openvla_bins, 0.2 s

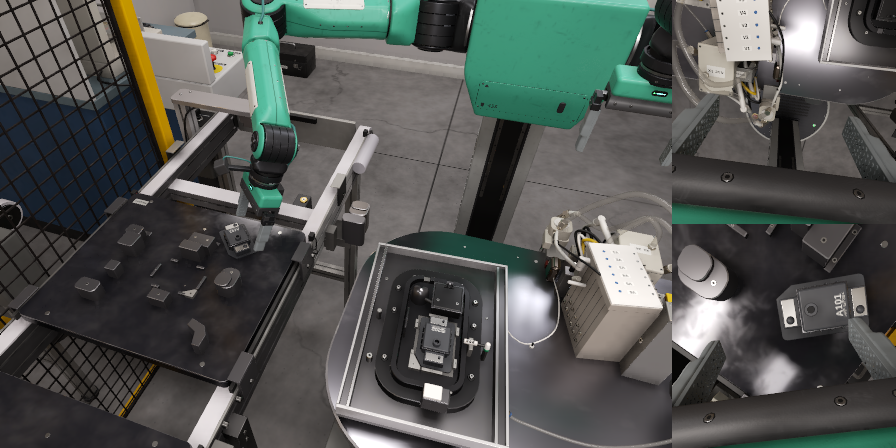R -187 6 998, -33 78 53, -45 -62 64, 110. L 445 -116 707, 1 71 70, -95 -22 23, 110. Camera 1681, -1 -71 -70

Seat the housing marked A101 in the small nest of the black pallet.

113 125 137 128 128 128 255 128 128 128 128 128 128 255
